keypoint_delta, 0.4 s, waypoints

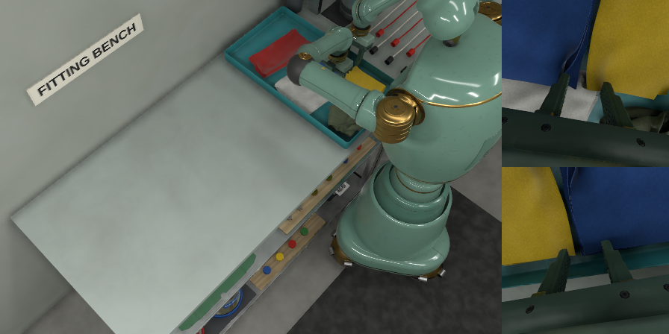R 391 1526 1337, -6 98 -19, -71 9 70, 44. L 318 1524 1235, 9 100 -4, 71 -9 -70, 44. Base. Camera 2330, 1 87 49, 100 -1 0

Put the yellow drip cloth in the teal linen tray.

R501494498501502500494500506 L499495500503501498496501505 B500500500
